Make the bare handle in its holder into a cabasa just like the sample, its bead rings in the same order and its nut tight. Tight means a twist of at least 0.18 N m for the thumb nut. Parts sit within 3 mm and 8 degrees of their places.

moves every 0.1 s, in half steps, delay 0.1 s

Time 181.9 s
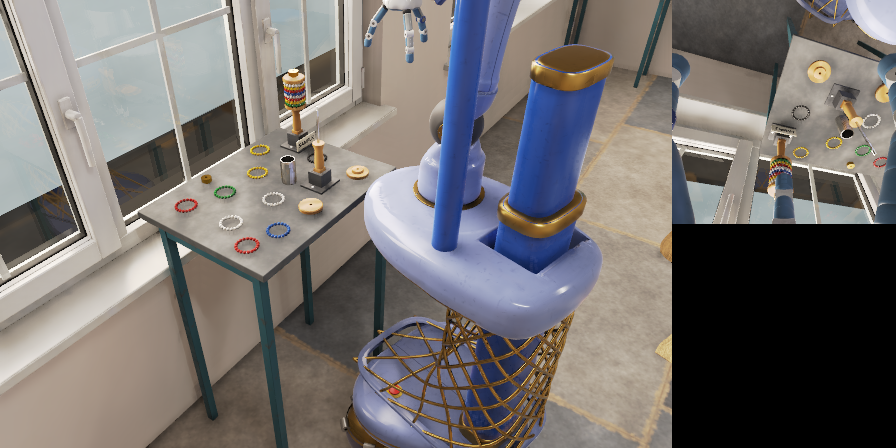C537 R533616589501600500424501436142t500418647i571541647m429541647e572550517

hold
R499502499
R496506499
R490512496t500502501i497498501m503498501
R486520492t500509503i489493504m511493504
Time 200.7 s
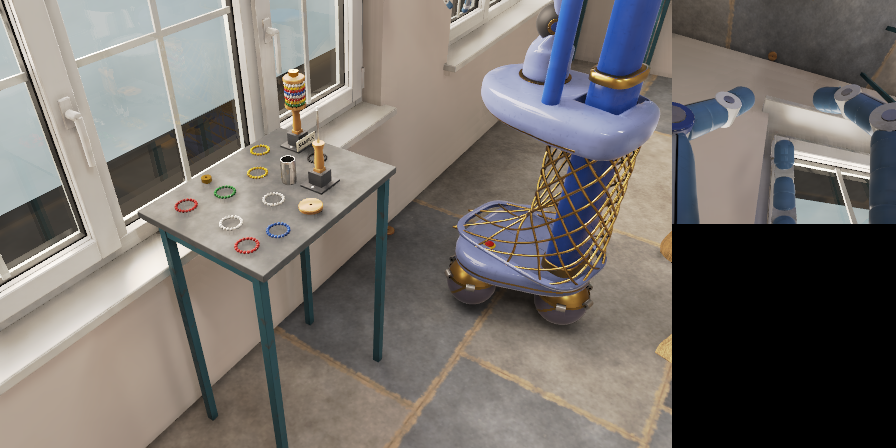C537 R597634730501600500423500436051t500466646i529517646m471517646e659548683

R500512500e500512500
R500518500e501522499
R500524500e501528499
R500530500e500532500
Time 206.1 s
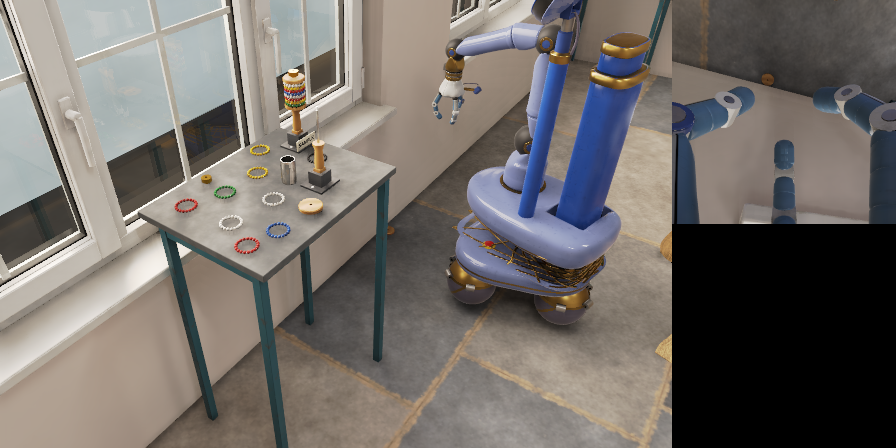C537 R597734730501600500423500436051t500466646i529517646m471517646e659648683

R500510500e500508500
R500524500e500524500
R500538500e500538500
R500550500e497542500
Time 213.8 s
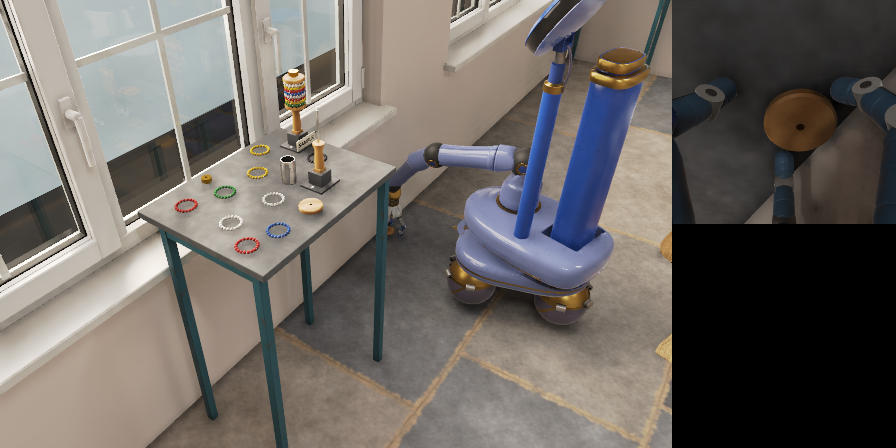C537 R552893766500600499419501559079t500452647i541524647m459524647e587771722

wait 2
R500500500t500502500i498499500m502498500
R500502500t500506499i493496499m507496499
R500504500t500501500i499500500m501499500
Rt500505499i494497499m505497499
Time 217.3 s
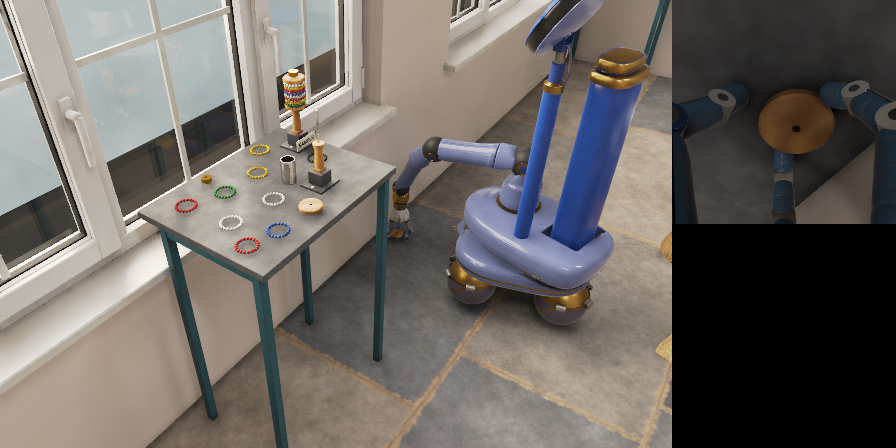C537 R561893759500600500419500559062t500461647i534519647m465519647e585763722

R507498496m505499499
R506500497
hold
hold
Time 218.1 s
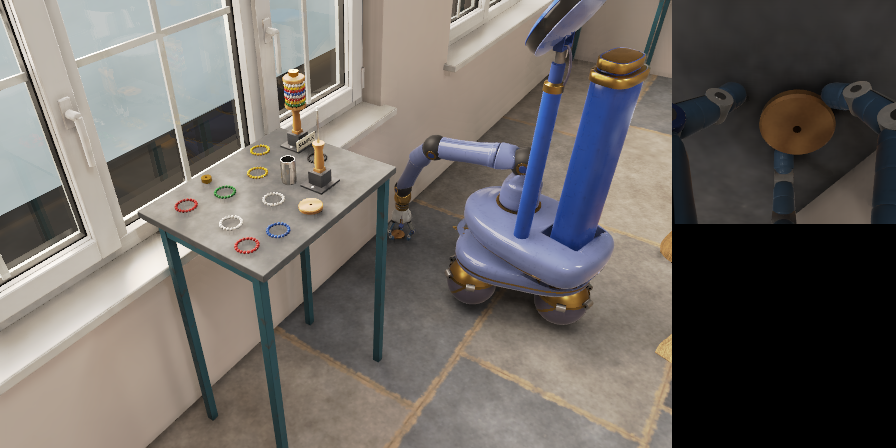C537 R562893758500600499419500559072t500455647i537523646m463523646e585762722

Ri504503500m496503500
Ri503500501m497500501
hold
R503500497
R506500494
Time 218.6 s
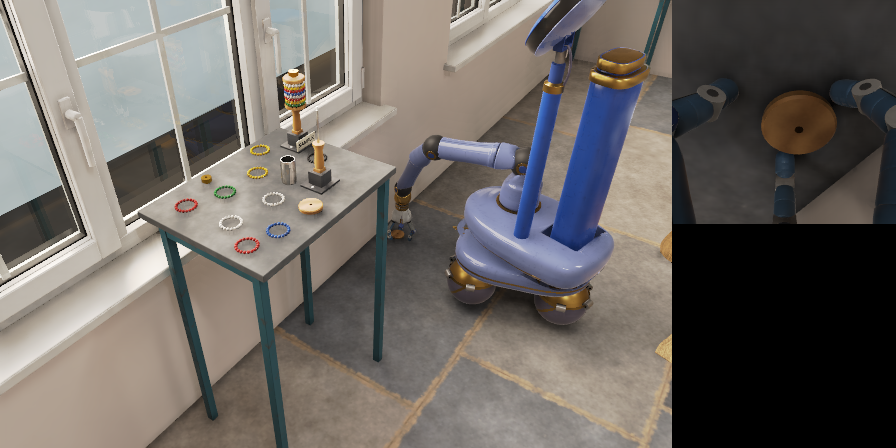C537 R562893758500600499419500559078t500453647i540524647m460524647e585762722

R508500494
R510500493
hold
hold
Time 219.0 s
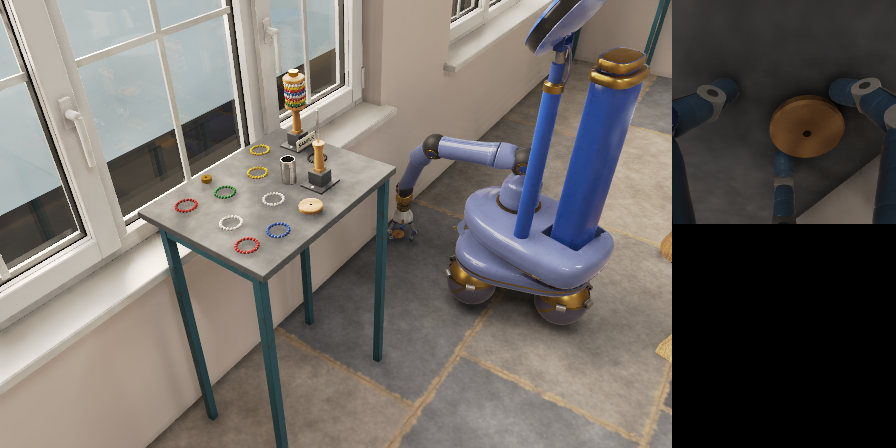C537 R564893757500600499419500559077t500453647i540524647m460523647e585760722

Rt500502500i499499500m501499500
Rt500507500i494496500m506496500
Rt500504500i497498500m503498500
Rt500504499i494497499m506497499
Rt500503500i497498500m501500500
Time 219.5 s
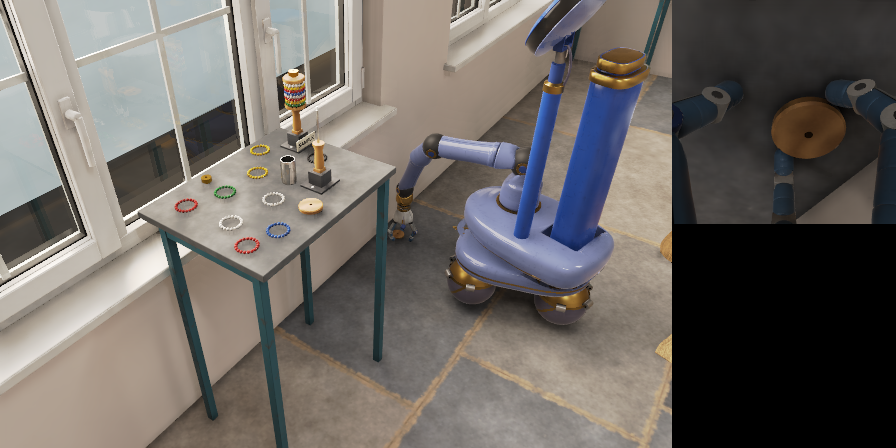C537 R564893757500600499419500559069t500458646i537521647m463521647e585760722

Rt500505500i499500500
R500500500
Rt500501500i497499499m502499499
Rt500502499i493496498m507496498
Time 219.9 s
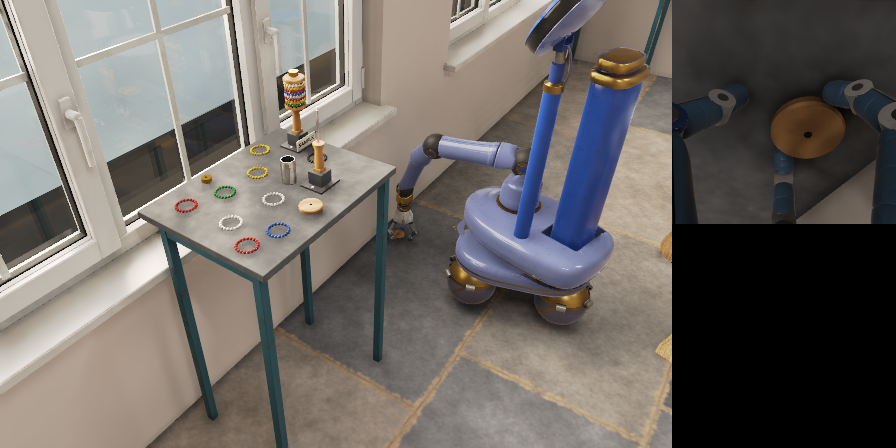C537 R564893757500600499419500559066t500462646i537521647m463521647e585760722

Rt500505498i488494497m511494497
Rt500507498i487494497m513494497
Ri488495498m512495498
hold
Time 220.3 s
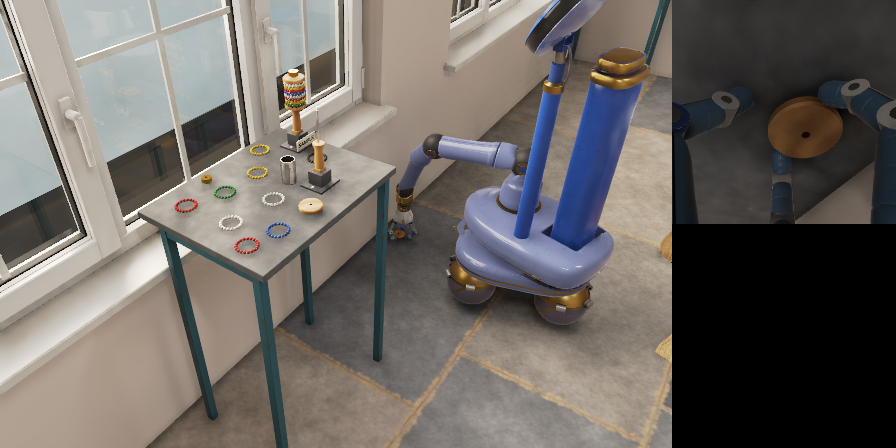C537 R564894757500600499419500559058t500468645i535517646m464517646e585761722

hold
hold
hold
hold
R499498499
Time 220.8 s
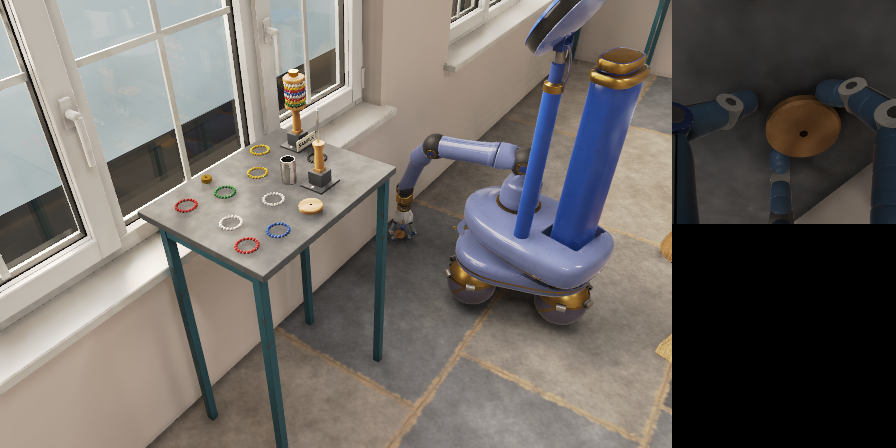C537 R564894757500600499419500559056t500469644i535515646m464516646e585761722

R499494499
R500492500
R501490499
R504488499500498500500
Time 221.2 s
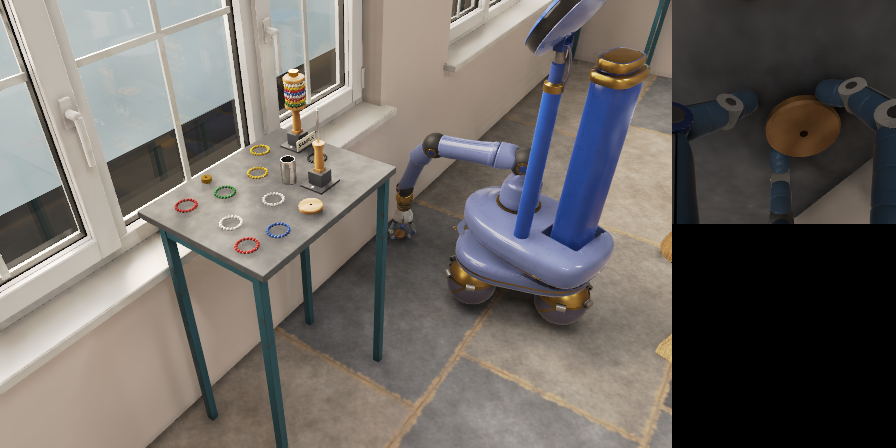C537 R564892757500600499419500559056t500469644i535515646m464516646e585759722

R507490496500494500500
R511492494500492500500
R516492493500488500500
R520494491500486500500
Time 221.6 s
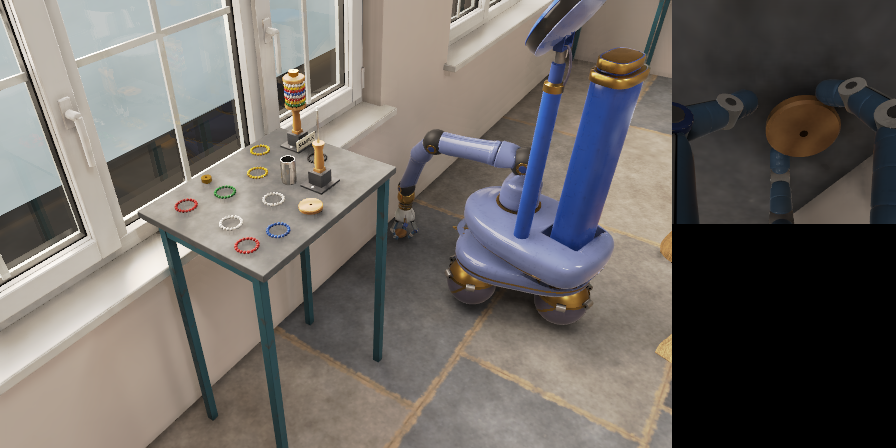C537 R566890755500600500416500554056t500469644i535515646m464516646e586755723

R521494493500482500500
R525496494499480499500
R530496501499478499500
R534496511500476500500
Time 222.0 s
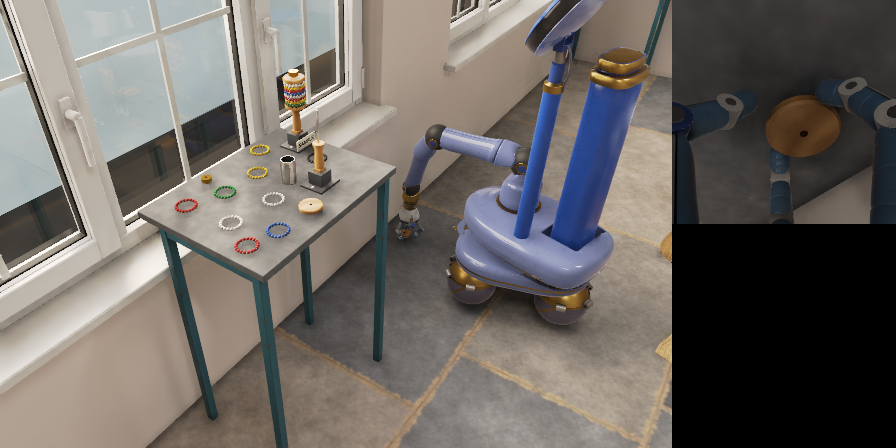C537 R572889755500600499409501540056t500469644i535515646m464516646e588752727

R537498517500474500500
R538498521500472500500
R540500522500472500500
R538502524500472500500
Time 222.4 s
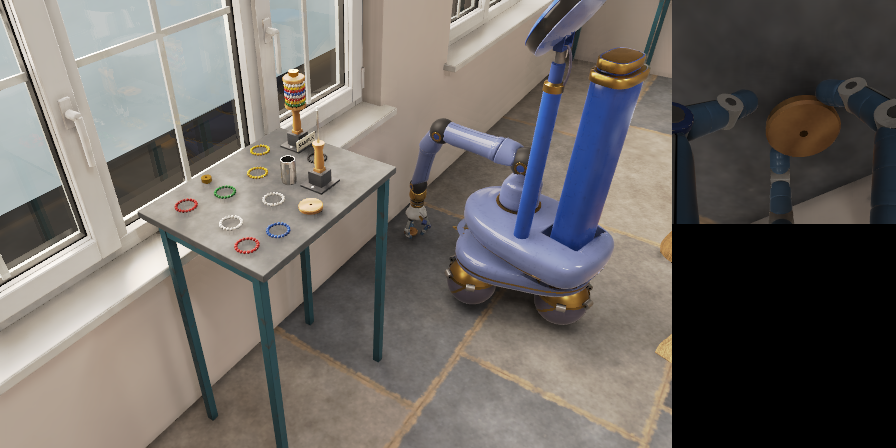C537 R580889759500600500402500520056t500469644i535515646m464516646e594750735

R538502524499472499500
R540498525500472500500
R540498525500472500500
R538500524500472500500
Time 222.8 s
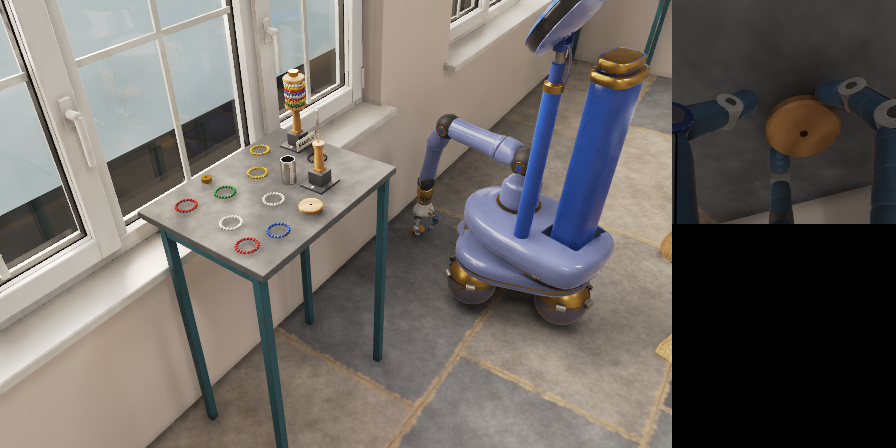C537 R588889765500600500400500499056t500469644i535515646m464516646e601749742

R541500524500470500500
R540498522500470500500
R537498522500472500500
R537498525500472500500
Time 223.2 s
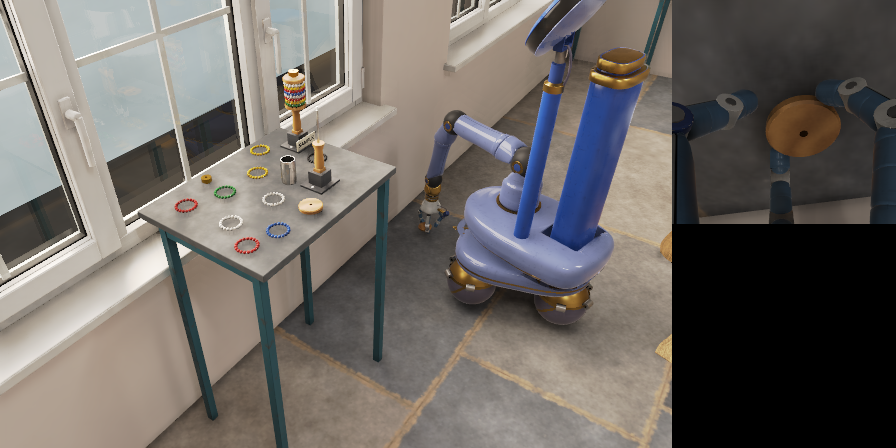C537 R598889770500600500403500474056t500469644i535515646m464516646e609749748

R537498525500472500500
R537498522500472500500
R535498524500472500500
R537498525501472499500
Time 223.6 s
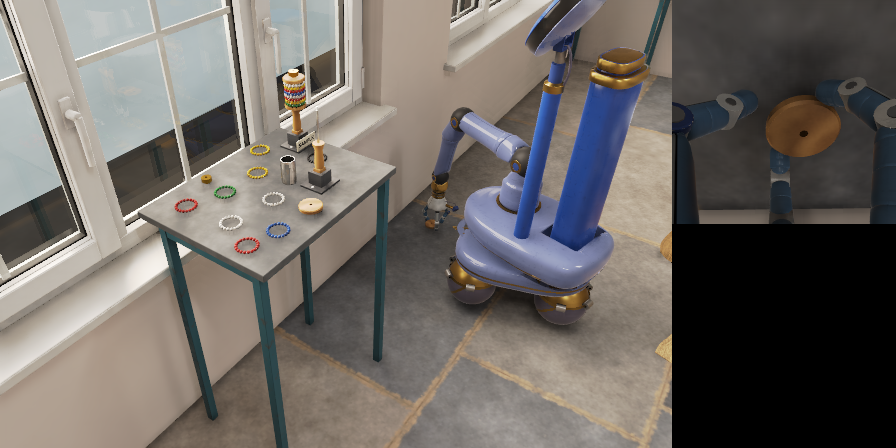C537 R605889775500600499410500456056t500469644i535515646m464516646e617749753

R537498525501472499500
R535496524500472500500
R534498522500472500500
R534500522500472500500
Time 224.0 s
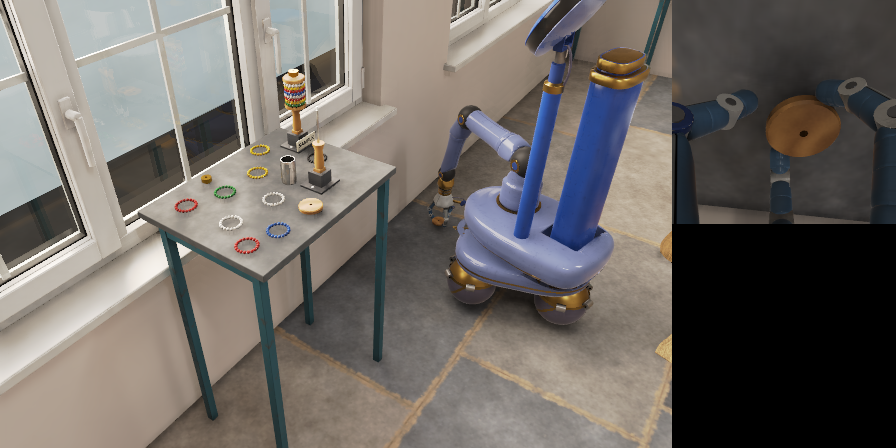C537 R613888781501600500422500438056t500469644i535515646m464516646e625749757

R534500522500472500500
R531498523500474500500
R527498518500478500500e521500507
R524500513500482500500
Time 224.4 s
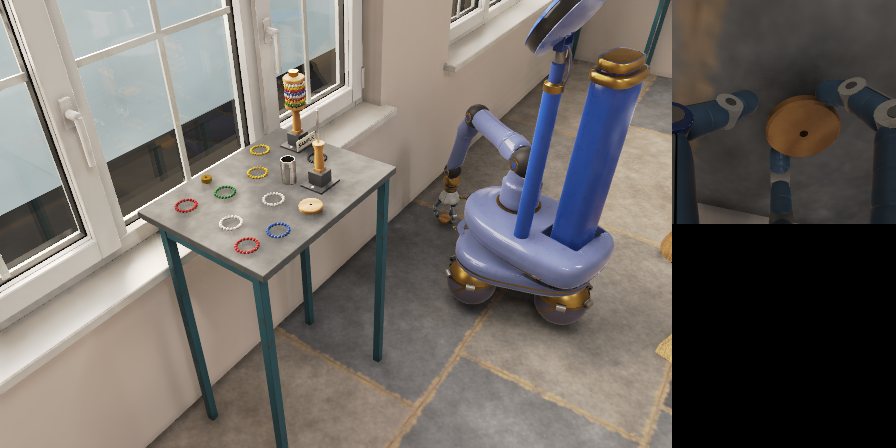C537 R619888785501600500436500423056t500469644i535515646m464516646e632749760

R517500508500488500500
R509498506500494500500
R503498503
R501500501500498500500
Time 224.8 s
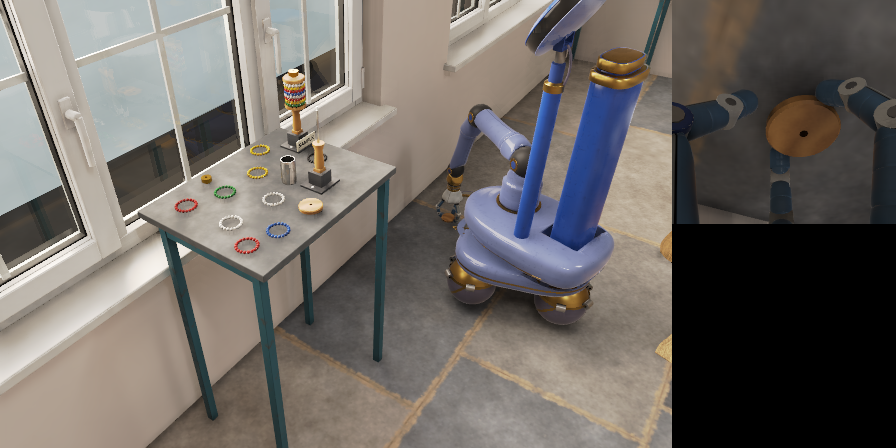C537 R622888787500600500441500420056t500469644i535515646m464516646e634749760

hold
hold
hold
Re508502503
Re520502506
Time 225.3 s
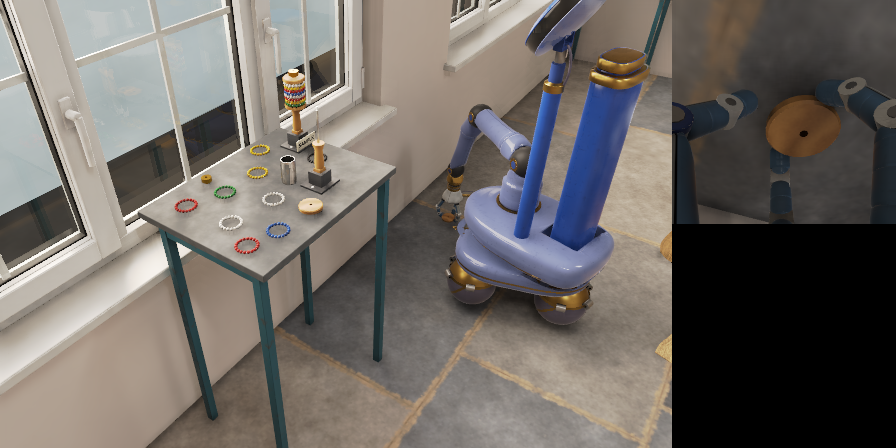C537 R622888787501600500441500419056t500469644i535515646m464516646e635750761

Re531504508
Re537504508
Re540506508
Re545508508
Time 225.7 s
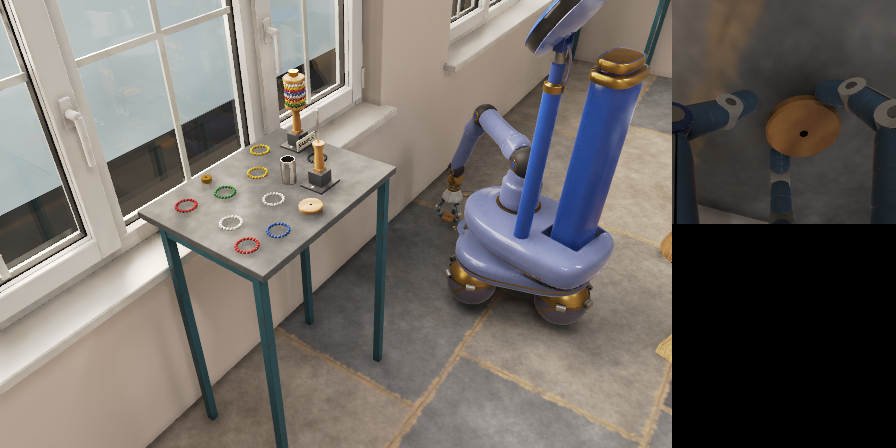C537 R622888787501600500441500419056t500469644i535515646m464516646e642751762

Re548514508
R500500500e555518507
R500500500501500499500e541514504
R500498500503500497500e511500500
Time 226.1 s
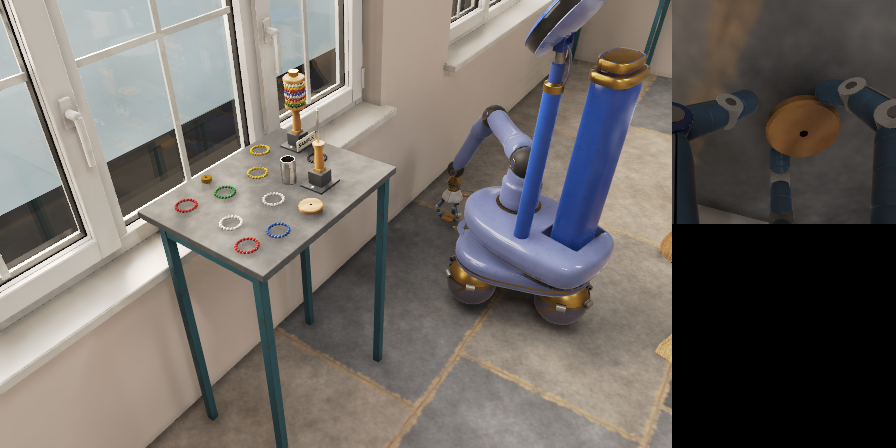C537 R622888787501600500441501419056t500469644i535515646m464516646e652754764

R499498499506500497500
R499498499508500494500
R499496499511500491500
R499496496516500487500
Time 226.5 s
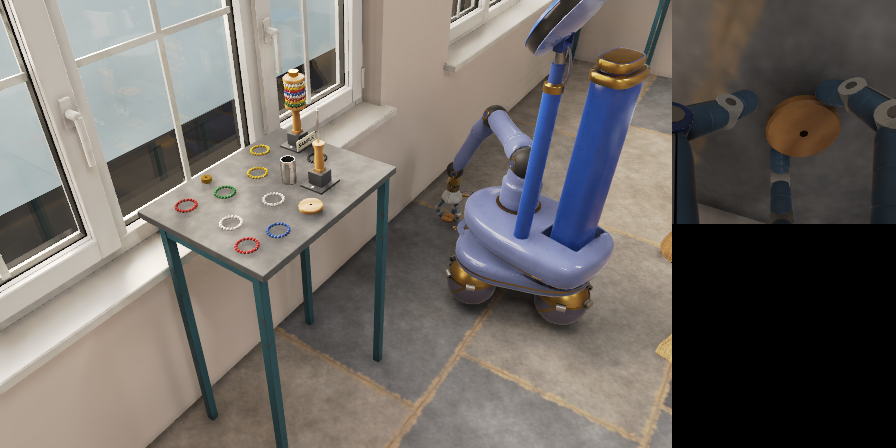C537 R622888787505600506441508420056t500469644i535515646m464516646e644751763

R499494496517500486500
R497494497520500486500
R497494497521500484500
R497492497520500483500e385504440
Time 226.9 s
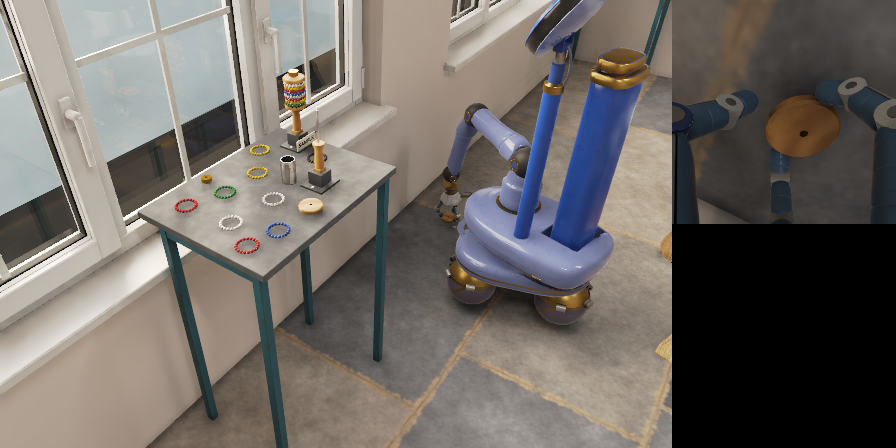C537 R622887786514597518442523421056t500469644i535515646m464516646e618747753

R497494497520500483500e426510455
R497494497521500484500
R496494496520500486500
R496496496520500486500
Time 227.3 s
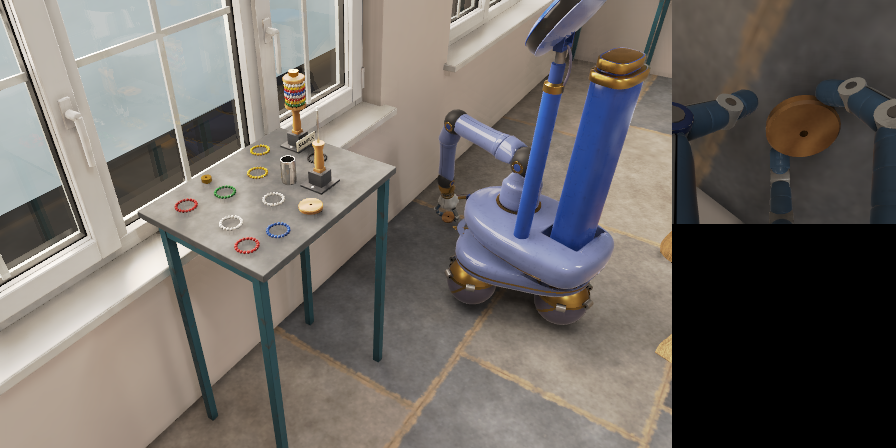C537 R621885786524591532446541426056t500469644i535515646m464516646e605749745

R496498496521500484500
R496496496521500484500
R497496494520500486500
R500496494518502484500
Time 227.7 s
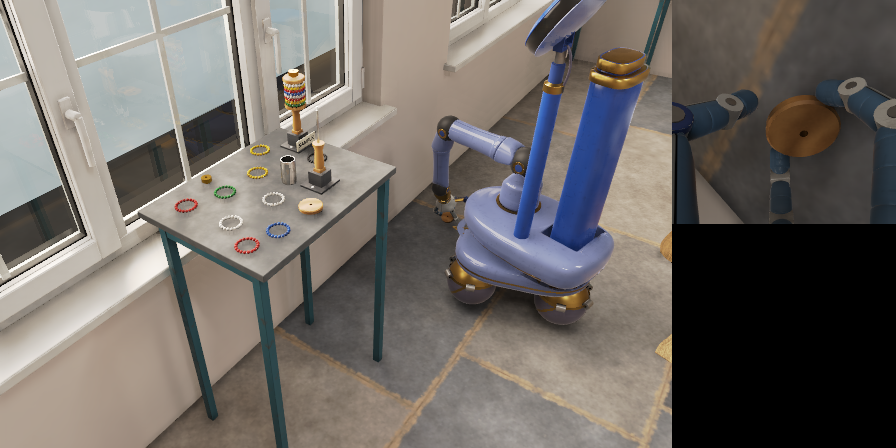C537 R621884786534582546451557434056t500469644i535515646m464516646e598754739

R499498496518502484500
R499500496521500484500
R497500497521498484500
R496500496520500486500
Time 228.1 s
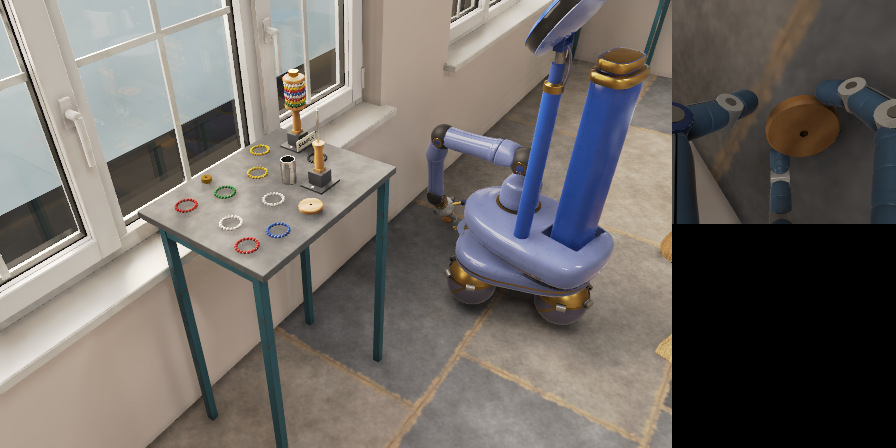C537 R621884785543570557458571443056t500469644i535515646m464516646e593761732

R496500496520500486500
R497502494520500486500
R497504494520500486500
R497504497520500486500
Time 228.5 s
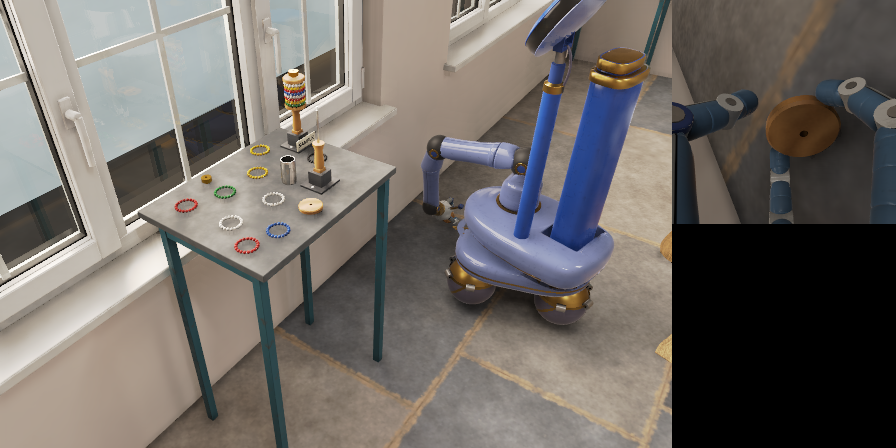C537 R620883784549556566466583455056t500469644i535515646m464516646e589769726

R497502497520500486500
R497502497521500484500
R499504496518500484500
R497504497517500486500
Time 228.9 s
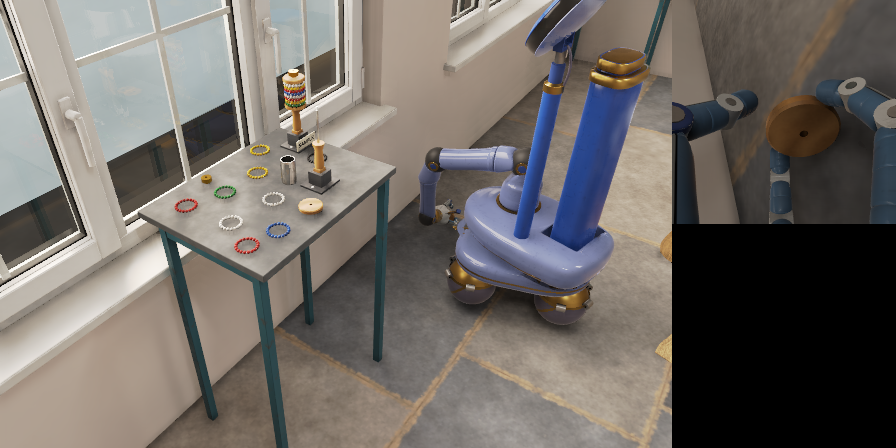C537 R620884784555540573476592468056t500469644i535515646m464516646e589780721

R496504499517498489500
R499504499516498490500
R499502499511500491500
R501500499507500496500
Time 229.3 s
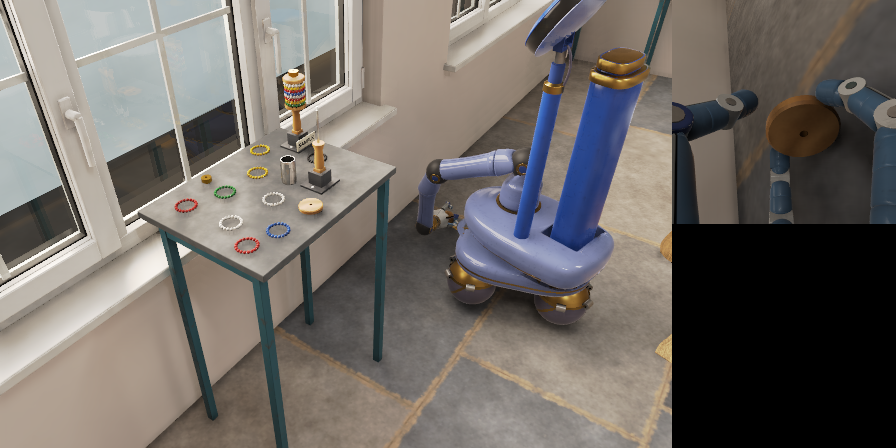C537 R619884783558527577484596478056t500469644i535515646m464516646e591789717

hold
R500500500501500499500
hold
hold
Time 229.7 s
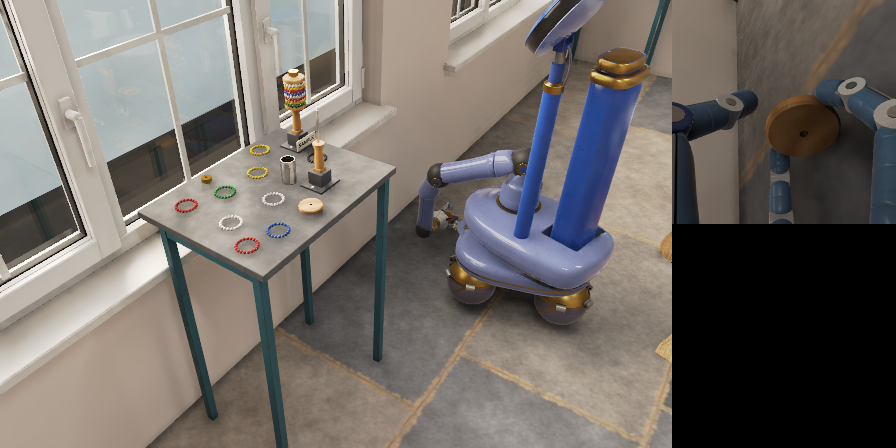C537 R619884783558524578486597481056t500469644i535515646m464516646e591790717

hold
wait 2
R500502500
R499504499
R499504499
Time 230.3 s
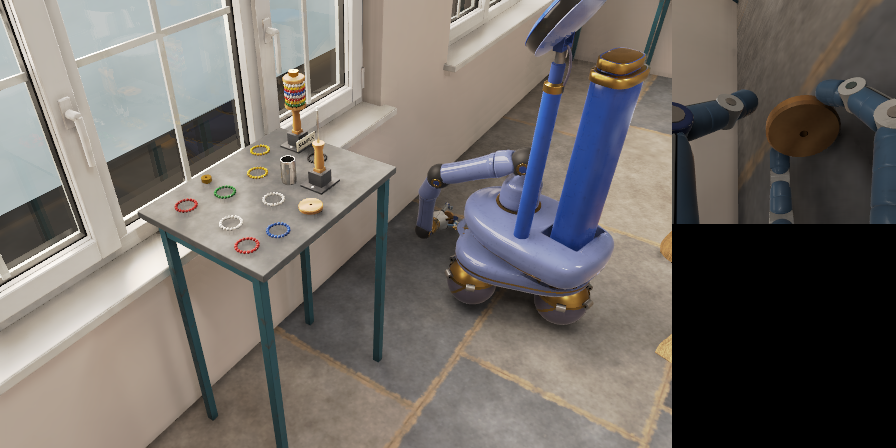C537 R619885783558524578486597481056t500469644i535515646m464516646e591791717

R500504500
R499504499
R497504497
R496502496
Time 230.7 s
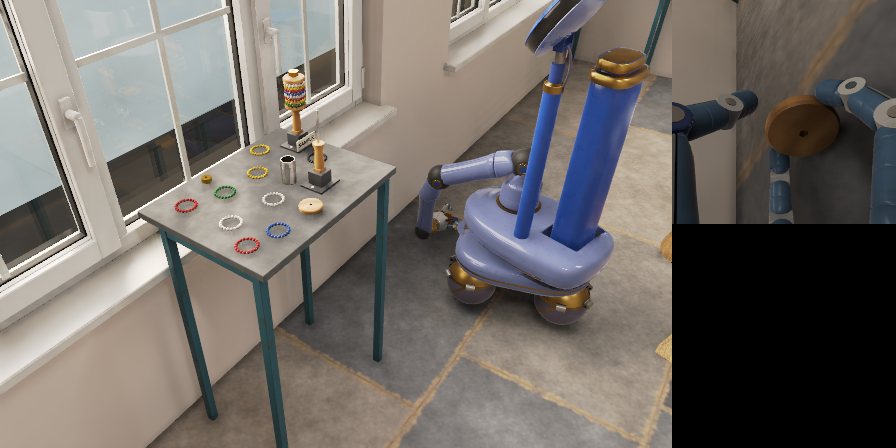C537 R619885783558523578486597481055t500469644i535514646m464515646e592792716

R497500494
R497500494
R497502494
R496502493
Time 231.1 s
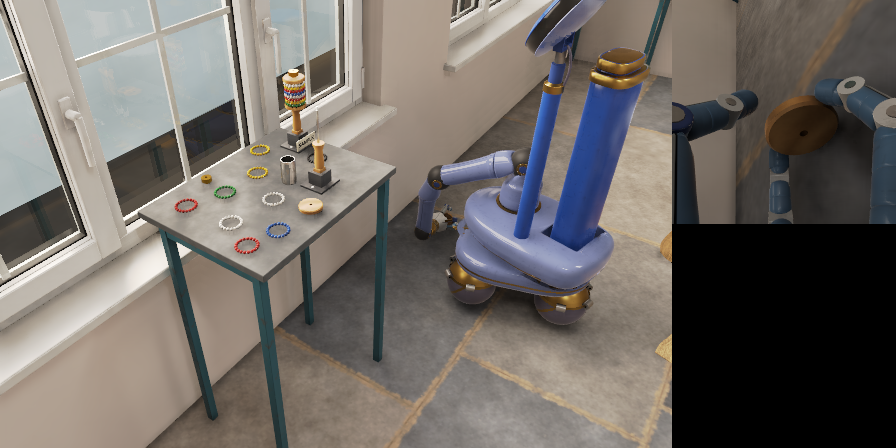C537 R618886782558523578486597481055t500469644i535514646m464514646e591792716

R496500493
R497500494
R496502496i489500498
R494502494
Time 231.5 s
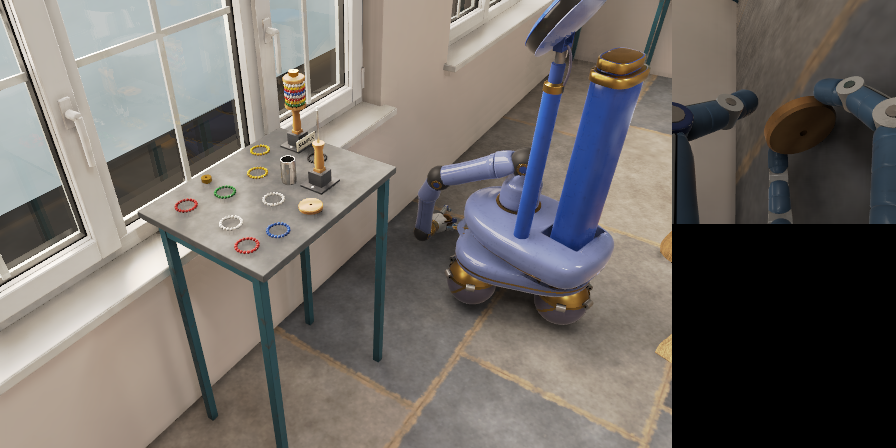C537 R617886781558523578486597481055t500469644i535513646m464514646e591792715

R494502492t500495502i498503501m504502501
R496504493i496506501
R496504496i495506501m505503501
Ri494504500m506503500
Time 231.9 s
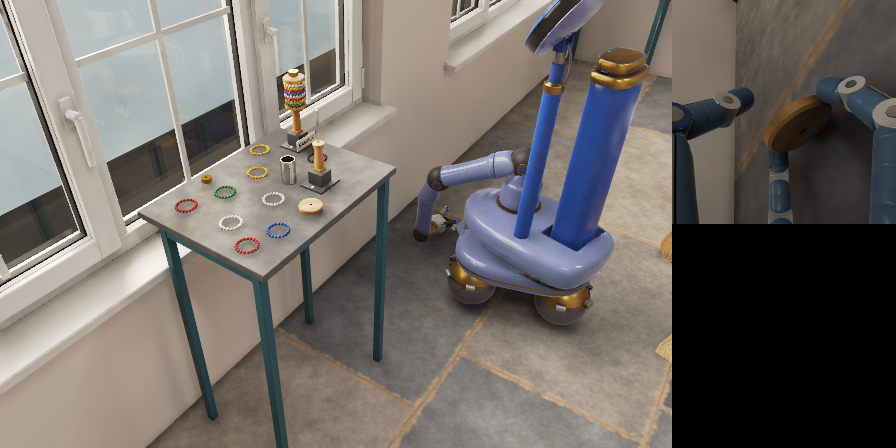C537 R616886779558524578486597481060t500465646i535518647m464516647e591792714

R499500499i493503499m507503499
Rm508503499
Ri492502499m509503499
Ri491500499m510502499
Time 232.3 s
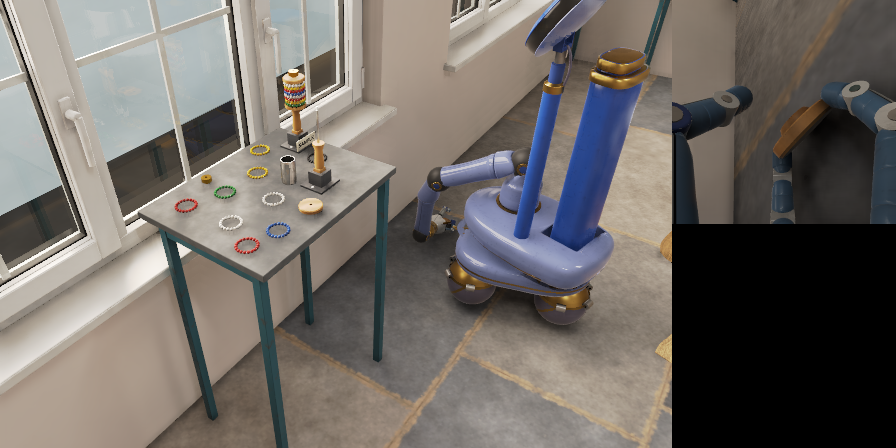C537 R616886779558524578486597481061t500464646i535521647m465519647e591792714

Ri490499498
Rt500495500i493501498m507503498
Rt500490500i499504498m501506498
Rt500488500i502505498m498508498
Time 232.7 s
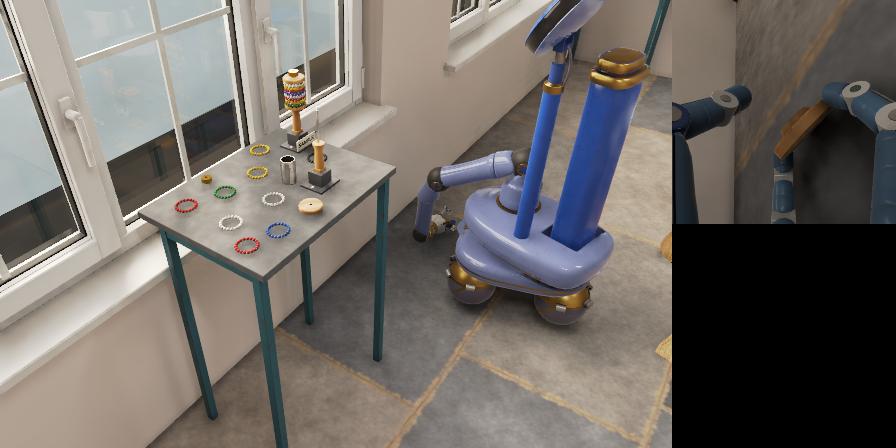C537 R616886779558524578486597481066t500460646i535522647m465522647e591792714

Ri503505499m497506499
Ri503503500m497504500
Ri504500500m496500500
Ri504498501m496498501
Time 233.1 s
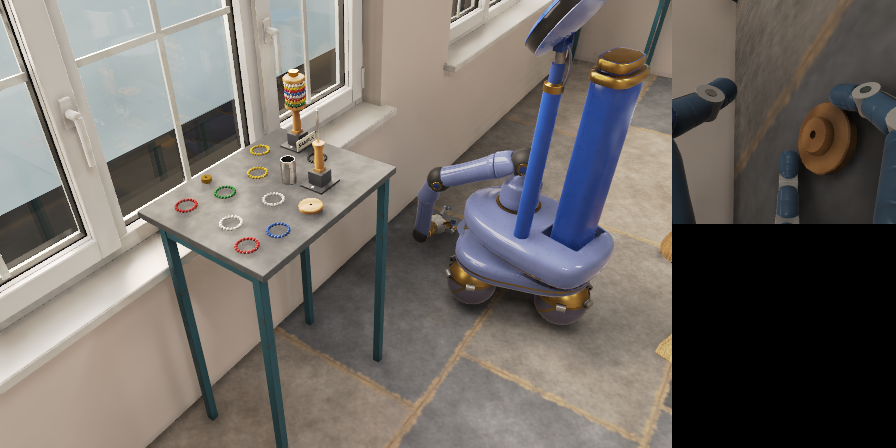C537 R616886779558524578486597481079t500452646i539526646m462528646e591792714

Rm497497501
hold
Rm499498500
Rm500499500
R500498500
R500496500499500501500
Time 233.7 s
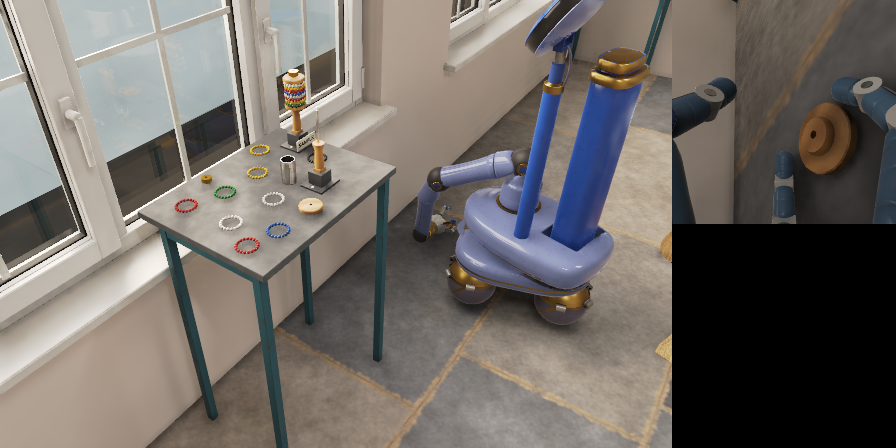C537 R616886779558524578486597481080t500452646i542524647m458524647e591792714

R500494500
R500490500497500503500
R501486501493500504500
R503482503490500507500
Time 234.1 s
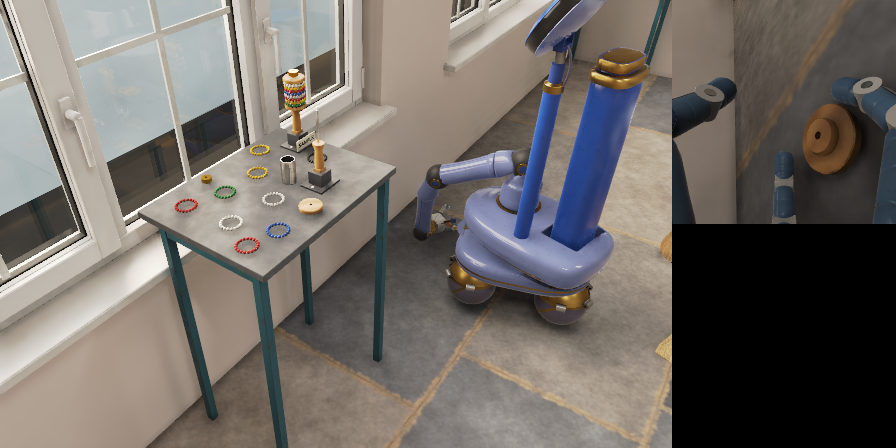C537 R616884779558527577484596478080t500452646i542524647m458524647e589788715

R503478503489500509500
R501476501487500510500e490444521
R500480500484500510500
R500484500482502513500
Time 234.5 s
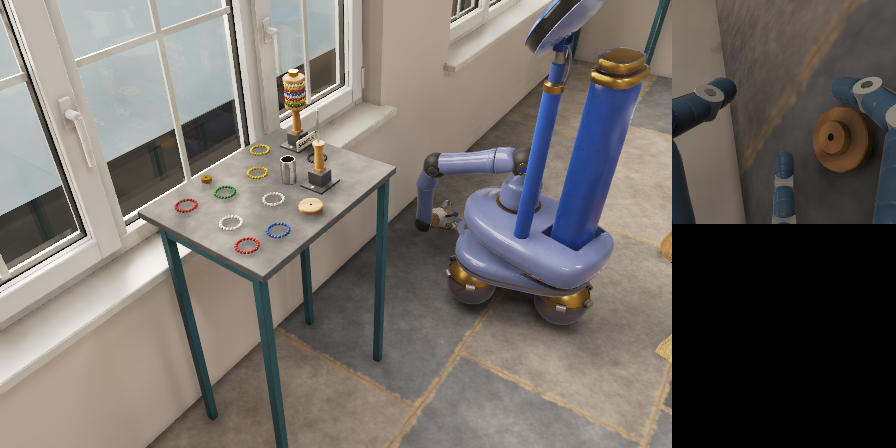C537 R617880779555539574477592469080t500452646i542524647m458524647e587775719

R500488500479502516500
R500492500477500517500
R500496500476500518500
R499498501473502518500
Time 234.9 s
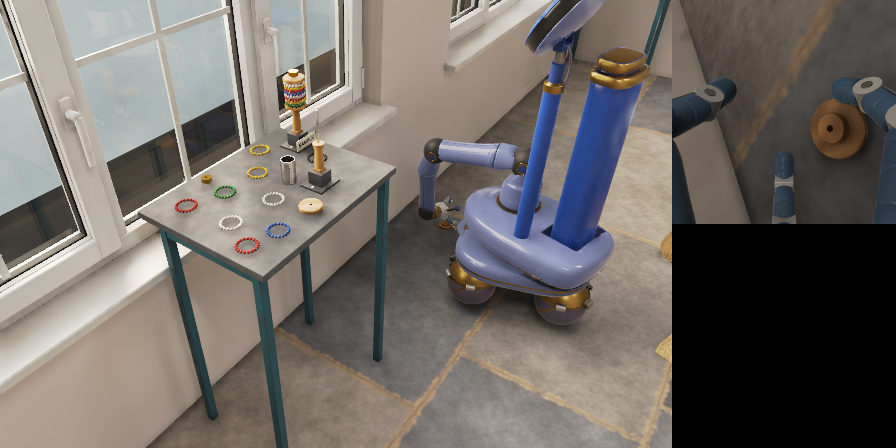C537 R616879779549557566466582454080t500452646i542524647m458524647e587763724

R499500501473502518500
R499500501475500520500
R500498500475500520500
R500498500473500518500
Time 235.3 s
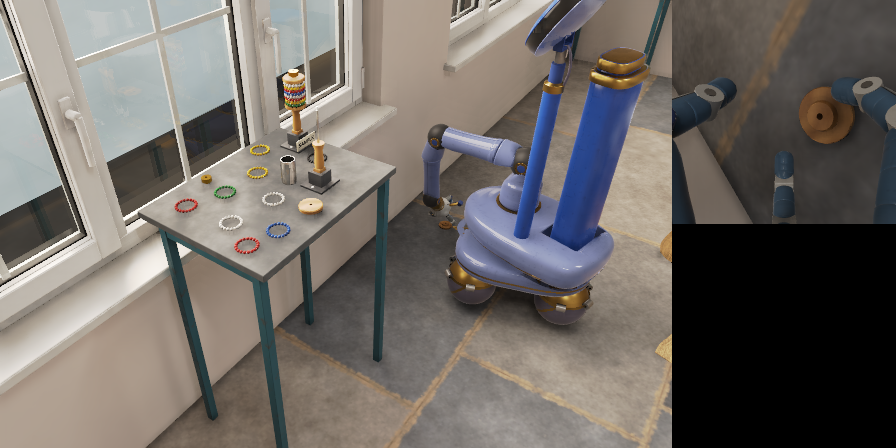C537 R616879779540575553456566440080t500452646i542524647m459524647e592752732

R500498500473500518500
R500498500475500520500
R500500500473500521500
R500502500472500520500
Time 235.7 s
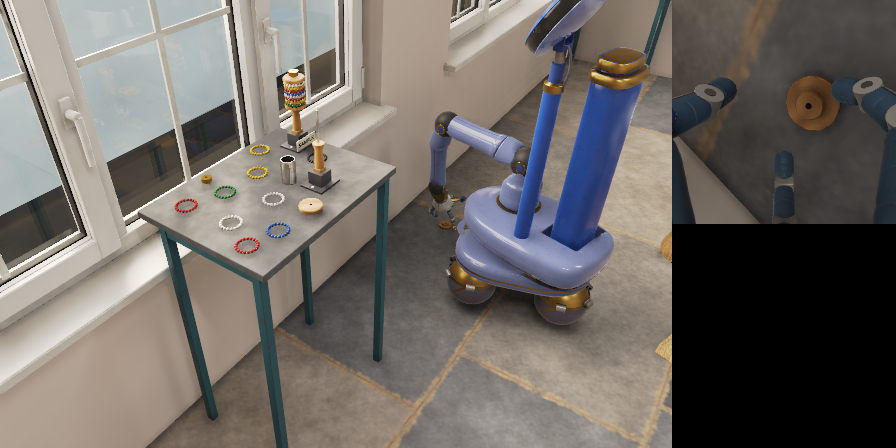C537 R616880778528589537448546428080t500452646i542524647m459524647e600744740

R500502500473500518500e550478538
R499502499475500520500
R499502499475500520500
R500502500475500520500
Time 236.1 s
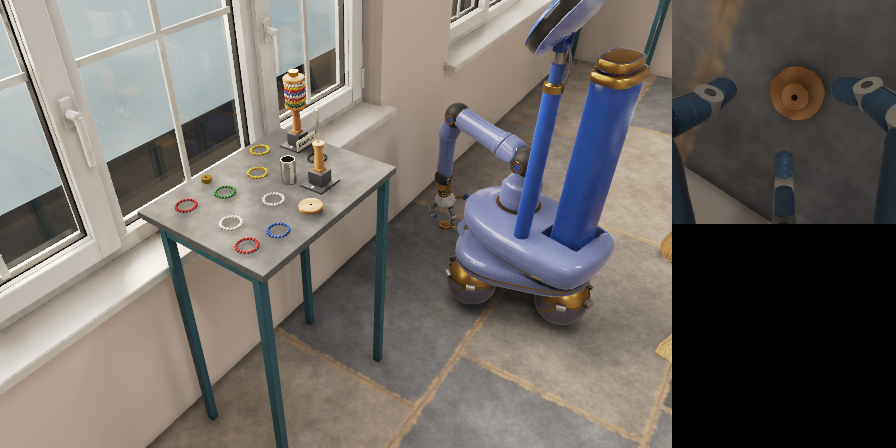C537 R615881777513598516442521421080t500452646i542524647m459524647e613740749

R500502500476500518500
R501502499479500516500
R501500499483500511500
R500500500489500509500
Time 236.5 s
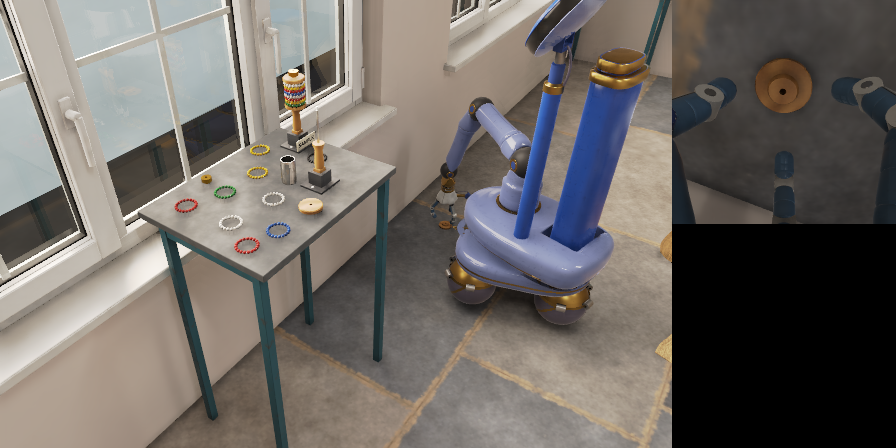C537 R615881777504600504441505419080t500452646i542524647m459524647e638742761

R499500501493500507500
R500500500496500504500
hold
hold
